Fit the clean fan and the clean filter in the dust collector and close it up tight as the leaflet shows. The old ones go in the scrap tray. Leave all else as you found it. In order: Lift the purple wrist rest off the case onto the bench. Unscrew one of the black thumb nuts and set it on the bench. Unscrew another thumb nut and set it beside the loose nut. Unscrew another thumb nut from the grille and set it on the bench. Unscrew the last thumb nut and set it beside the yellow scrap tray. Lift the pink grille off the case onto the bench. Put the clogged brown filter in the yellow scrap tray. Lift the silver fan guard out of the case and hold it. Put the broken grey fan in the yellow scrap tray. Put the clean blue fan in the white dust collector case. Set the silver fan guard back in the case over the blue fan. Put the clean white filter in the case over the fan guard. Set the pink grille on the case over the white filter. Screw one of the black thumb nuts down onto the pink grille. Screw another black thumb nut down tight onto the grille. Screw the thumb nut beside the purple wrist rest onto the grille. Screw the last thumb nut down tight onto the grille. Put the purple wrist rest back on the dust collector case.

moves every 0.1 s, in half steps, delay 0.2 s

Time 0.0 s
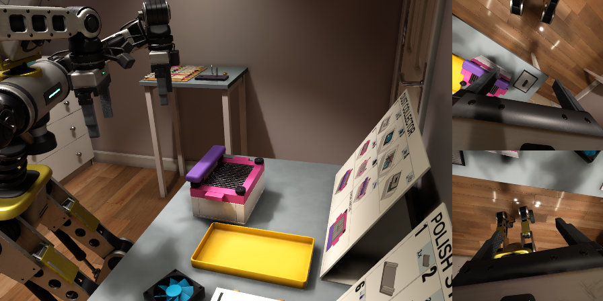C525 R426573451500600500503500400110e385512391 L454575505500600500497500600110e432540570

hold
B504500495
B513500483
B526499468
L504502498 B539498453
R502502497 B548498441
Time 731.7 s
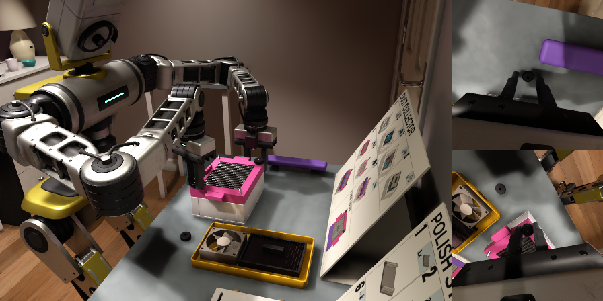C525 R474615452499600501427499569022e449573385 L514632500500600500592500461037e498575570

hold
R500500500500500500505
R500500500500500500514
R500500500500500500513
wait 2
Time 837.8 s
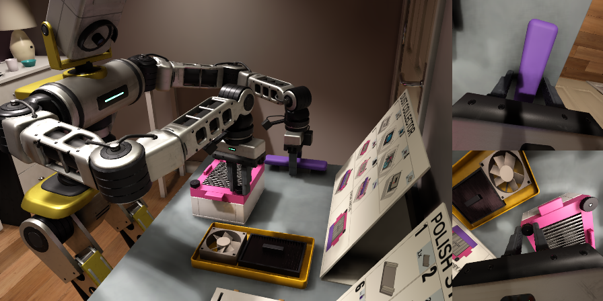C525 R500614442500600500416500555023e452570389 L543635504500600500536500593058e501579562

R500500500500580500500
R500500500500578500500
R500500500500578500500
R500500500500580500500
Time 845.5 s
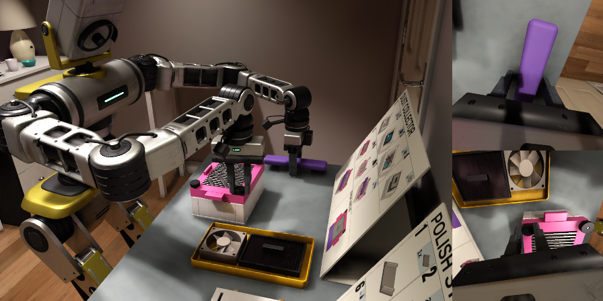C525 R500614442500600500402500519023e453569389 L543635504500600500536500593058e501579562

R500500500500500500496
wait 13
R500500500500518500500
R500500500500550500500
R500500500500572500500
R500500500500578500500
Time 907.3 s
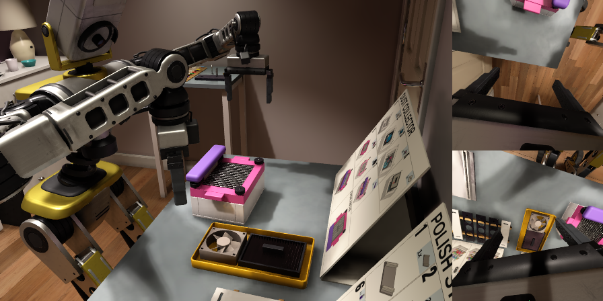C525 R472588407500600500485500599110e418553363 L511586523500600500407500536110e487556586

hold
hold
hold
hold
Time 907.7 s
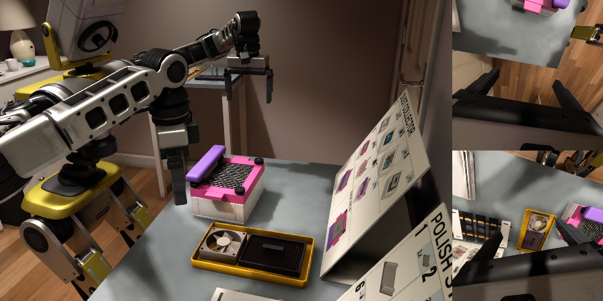C525 R472588407500600500485500599110e418553363 L511586523500600500407500536110e487556586

hold
hold
hold
hold
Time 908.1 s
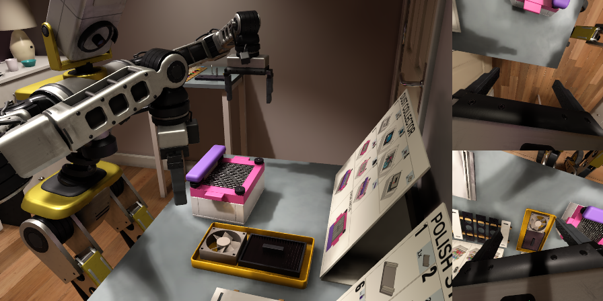C525 R472588407500600500485500599110e418553363 L511586523500600500407500536110e487556586

done
